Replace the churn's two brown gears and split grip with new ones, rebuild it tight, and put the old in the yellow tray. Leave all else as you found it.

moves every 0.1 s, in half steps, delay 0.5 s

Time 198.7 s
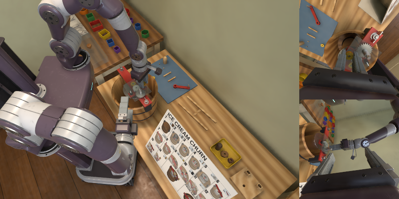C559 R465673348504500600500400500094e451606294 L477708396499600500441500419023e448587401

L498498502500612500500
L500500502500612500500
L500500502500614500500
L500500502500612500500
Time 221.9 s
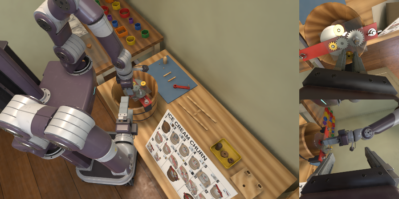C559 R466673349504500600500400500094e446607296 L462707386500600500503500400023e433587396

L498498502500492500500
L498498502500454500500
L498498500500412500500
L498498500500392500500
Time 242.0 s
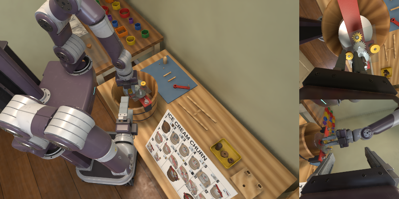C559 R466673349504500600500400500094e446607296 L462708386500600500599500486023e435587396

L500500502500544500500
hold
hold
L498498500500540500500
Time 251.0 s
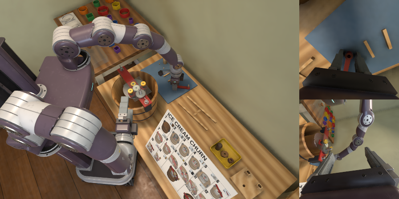C559 R465673349504500600500400500094e450606294 L521769431500600500520500598023e479656423

L498476498
L496470497
L498470500
L498480500
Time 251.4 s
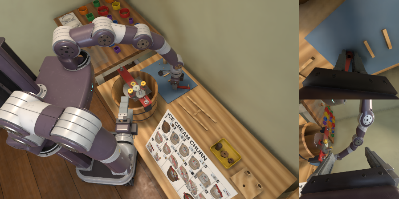C559 R466673349504500600500400500094e450606294 L521768431500600500520500598023e479656423

hold
L498498500
hold
hold
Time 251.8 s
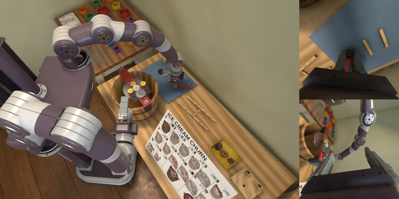C559 R465673349503500600500400500094e450606294 L521763431500600500520500598023e479650423

hold
L496476499
L493450495500502500500
L483424481500508500500
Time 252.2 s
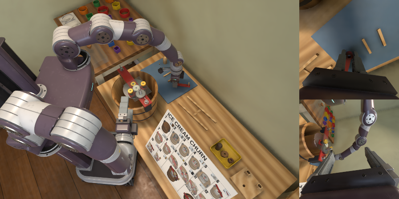C559 R466673349504500600500400500094e450606294 L521762431500600500520500598023e479649423

L472406465500514500500
L460392452500518502500
L450390447500522502500
L447390442500524502500
L443390439499526504500
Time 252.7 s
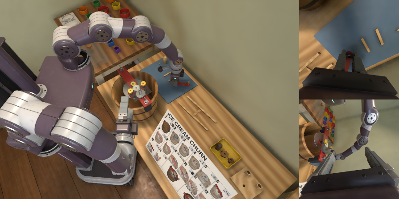C559 R466673349503500600500400500094e450606294 L520756430500600500521500598023e479639422

L442392439499526504500
L439396441500528502500
L435400442500530502500
L427404439497532504500
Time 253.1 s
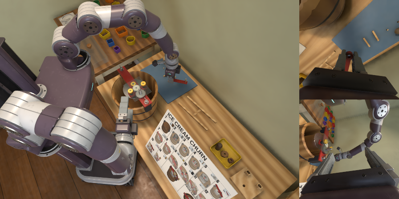C559 R465673349503500600500400500094e450606294 L511733420502600501535499594023e472614414

L420416433497536504500
L415430426500540502500
L419458429500540502500
L432488437499536504500
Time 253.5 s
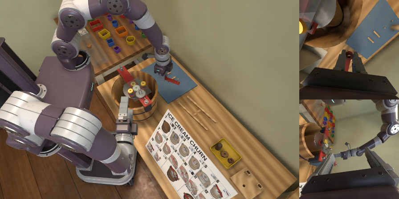C559 R465673349503500600500400500094e450606294 L499711407502600501553498585023e458592406

L453506455497526504500
L470512474498516502500
L484508489
hold
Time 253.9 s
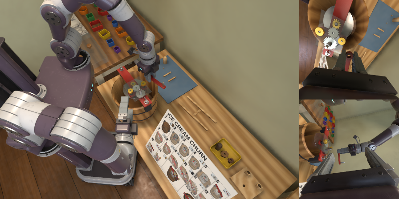C559 R465673349503500600500400500094e450606294 L483694392502600501574498567023e441580399

hold
hold
L500510500
L500522500
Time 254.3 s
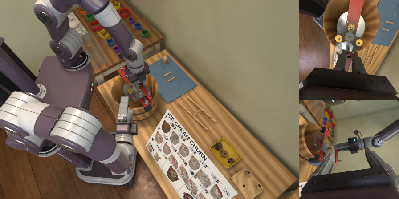C559 R466673348503500600500400500094e450606294 L474696384500600501584499554023e439579396

L500526502
L500522502
L498520502
L498518500
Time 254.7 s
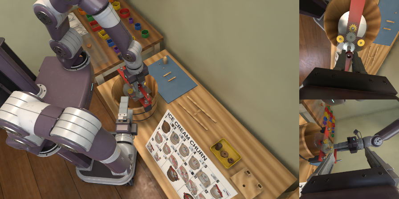C559 R465673348504500600500400500094e450606294 L474696384500600500584500554023e439580396

L500510500
hold
hold
hold
